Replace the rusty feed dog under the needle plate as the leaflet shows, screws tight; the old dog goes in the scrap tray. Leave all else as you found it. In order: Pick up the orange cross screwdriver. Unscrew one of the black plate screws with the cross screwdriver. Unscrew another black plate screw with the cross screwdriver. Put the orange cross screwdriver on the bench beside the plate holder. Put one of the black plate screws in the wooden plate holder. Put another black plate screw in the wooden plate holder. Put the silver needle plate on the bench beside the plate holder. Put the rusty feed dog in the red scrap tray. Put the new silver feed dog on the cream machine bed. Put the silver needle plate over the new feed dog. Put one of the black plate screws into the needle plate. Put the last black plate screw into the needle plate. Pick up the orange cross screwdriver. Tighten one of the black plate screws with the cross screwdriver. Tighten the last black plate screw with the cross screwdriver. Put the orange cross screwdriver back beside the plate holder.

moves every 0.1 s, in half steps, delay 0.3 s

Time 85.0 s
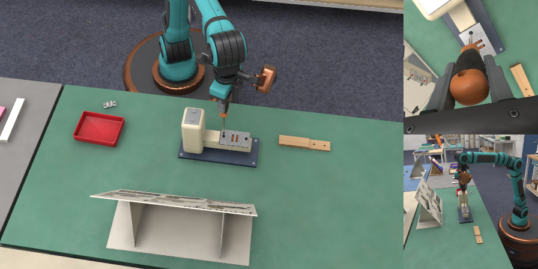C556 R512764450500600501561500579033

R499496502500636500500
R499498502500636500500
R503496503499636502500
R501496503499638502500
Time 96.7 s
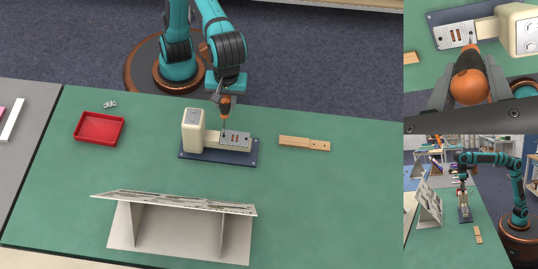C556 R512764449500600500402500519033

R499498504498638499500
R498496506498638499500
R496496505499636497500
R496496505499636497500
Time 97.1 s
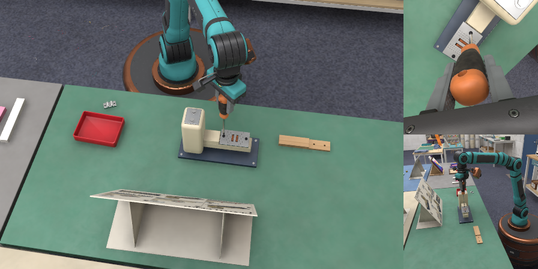C556 R512765449499600500451499587033

R498496506498636499500
R498496506498638499500
R499498502500638500500
R499498502500638500500
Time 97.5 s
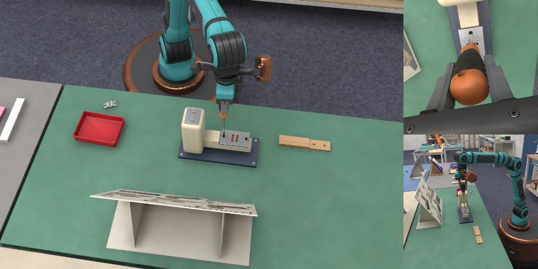C556 R512764450500600500526500596033

R499496502500636500500
R501496503499636502500
R502496505497638501500
R500496504497638501500
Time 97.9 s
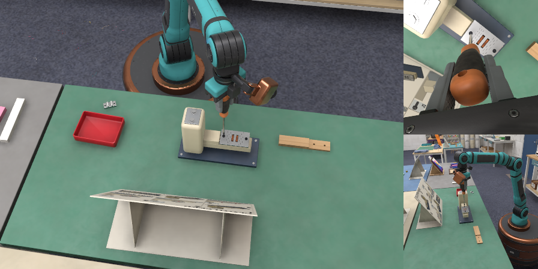C556 R512764450500600501582499557033

R499496504498638499500
R497496501500636500500
R498496499500636500500
R499496502500636500500
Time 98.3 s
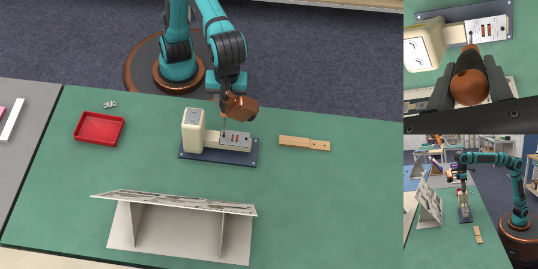C556 R513765450500600500599500483033

R499496502500638500500
R499496502500630500500
R499502502500594500500
R498508499502552501500
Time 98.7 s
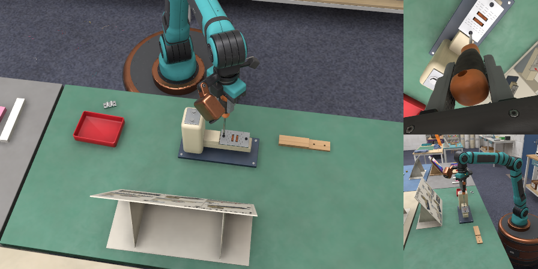C556 R513764450500600500558500419033

R497510501
R497510503500498500500
R499506504500456500500
R499502504500414500500
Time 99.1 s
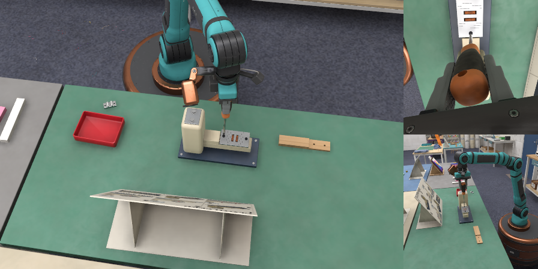C556 R513765450500600499502499400033

R499500502500380500500
R497500501500368500500
R499500502500364500500
R496500505498364499500
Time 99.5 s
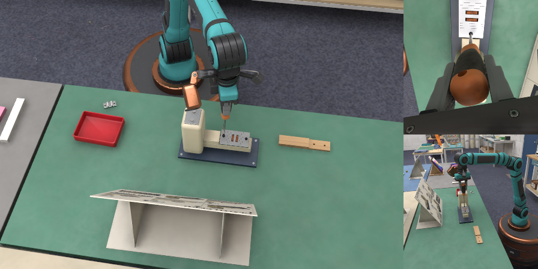C556 R513766450500600500528500404033

R499500504500362500500
R495500502501362498500
R493500502501362498500
R493500502501362498500
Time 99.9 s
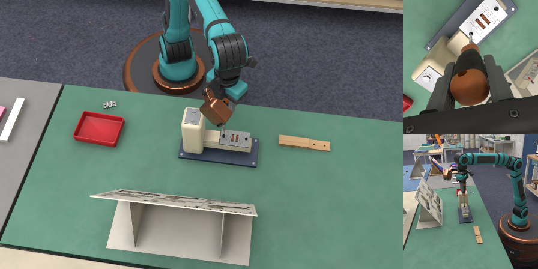C556 R513766450499600500587501451033

R497500503500362500500
R497500501500362500500
R497500501500364500500
R497500503500364500500
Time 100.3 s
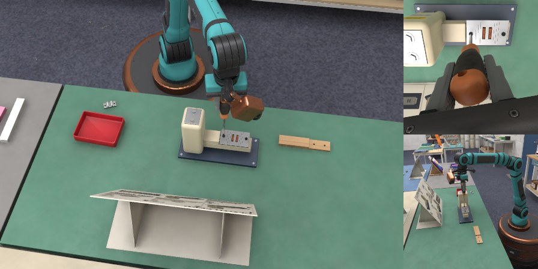C556 R512766450500600500598500517033

R497500501500364500500
R497500501500362500500
R498500499502362501500
R498500499502362501500
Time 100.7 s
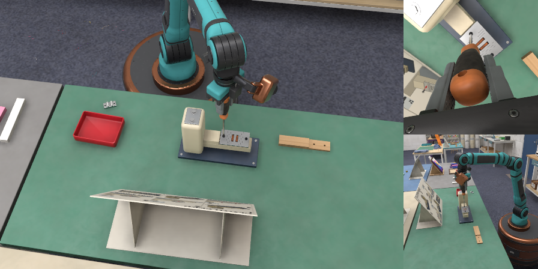C556 R512766450500600500549500587033

R501500498502362501500
R499500502500362500500
R499500502500362500500
R499500502500364500500
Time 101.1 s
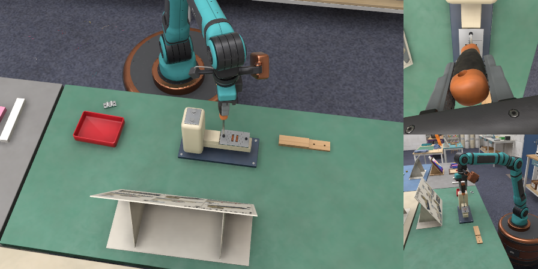C556 R512766450500600500483500598033

R497500501500364500500
R501498503499370502500
R497496501500406500500
R501494503499448502500
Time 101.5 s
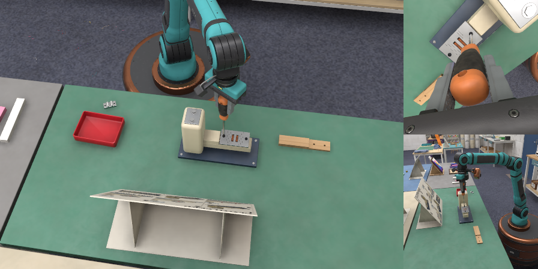C556 R512766450500600500413500549033

R499490502
R499486502
R499486504
R499486504
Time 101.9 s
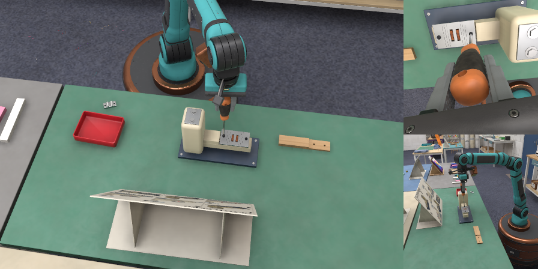C556 R512766449500600500400500502033

R499488504
R499488504
hold
hold
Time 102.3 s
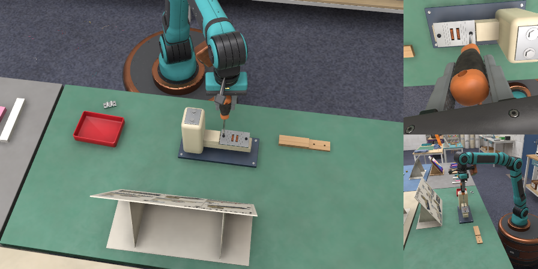C556 R512765449499600500400499500033

hold
R500480504
R506464507
R521460517491502501500
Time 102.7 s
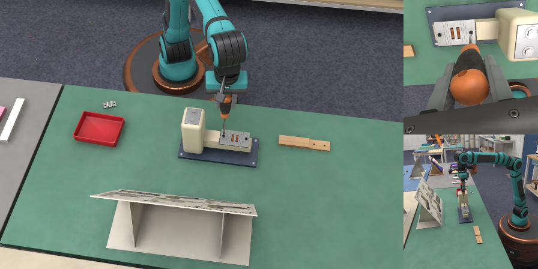C556 R513764449499600500400499500033

R539470528480504501500
R553488540470506501500
R562500545463508501500
R565506544463508501500
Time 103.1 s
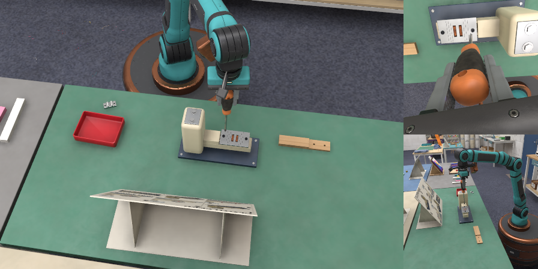C556 R515760450499600498400499500033

R566510545461508500500
R568510545461508500500
R572510547461508502500
R572508547461508502500
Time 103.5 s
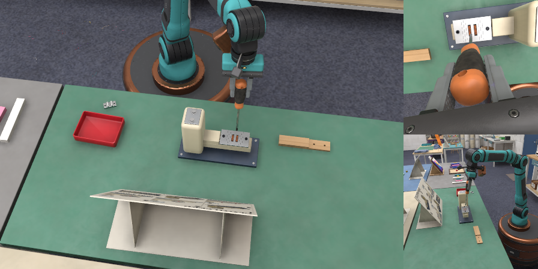C556 R525760457497598479400498505033

R572508547461508502500
R566512547461506502500
R558518544461506502500
R541534537461502502500
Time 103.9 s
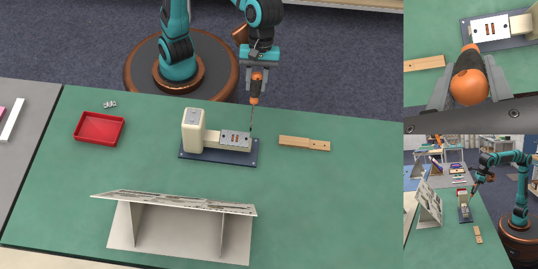C556 R538762465493589455401498511033

R530548529463502503500
R520560525462500505500
R519566524462500505500
R515566523462498505500
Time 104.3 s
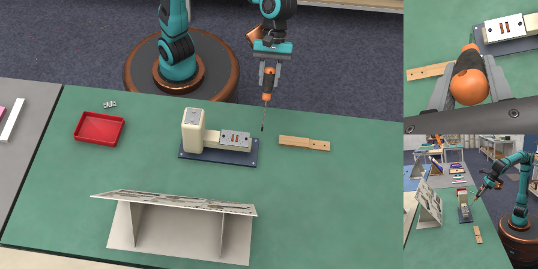C556 R546766470491579439401499514033

R514564525462498505500
R514562525462498505500
R515564527460500504500
R518566526460500504500
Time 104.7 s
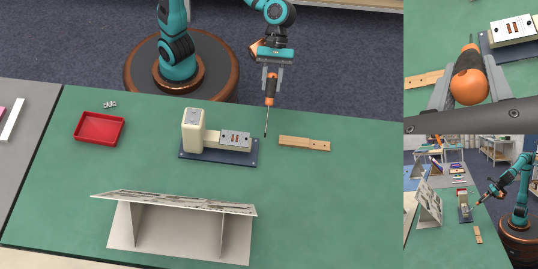C556 R549777474489563423401500514033

R518566526461500507500
R516566525461500507500
R515566523462500505500
R506572517464498504500
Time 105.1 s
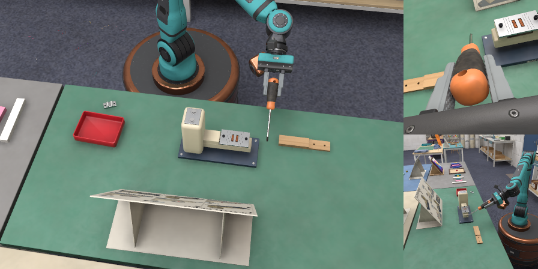C556 R552788477487544411401500514033

R502582511466498504500
R502590507468500505500
R500594504468500505500
R500580504473500504500
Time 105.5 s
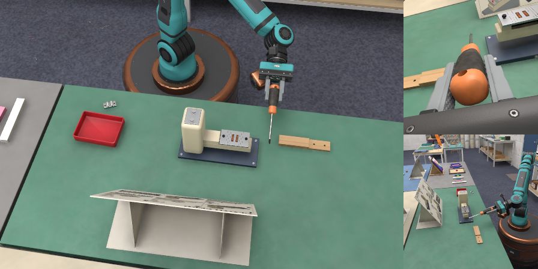C556 R554802481486522403401500514033

R499562504478500502500
R499536504487500501500
hold
R499502504
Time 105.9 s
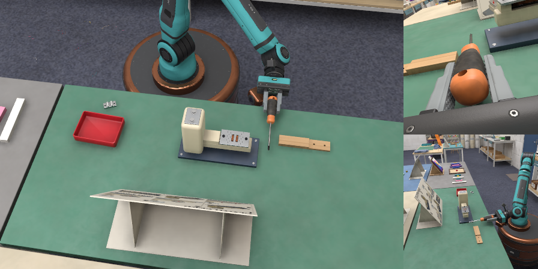C556 R554816481486505401401500514033

hold
hold
hold
R499502502
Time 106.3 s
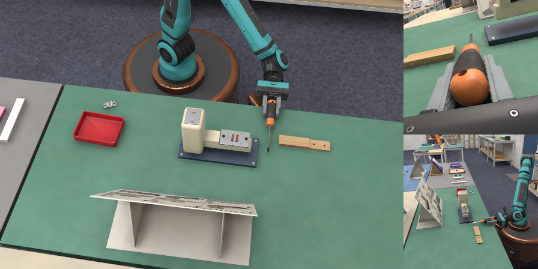C556 R554819481486503401401500514033

R499506502
R497510501
R497510501
hold
hold
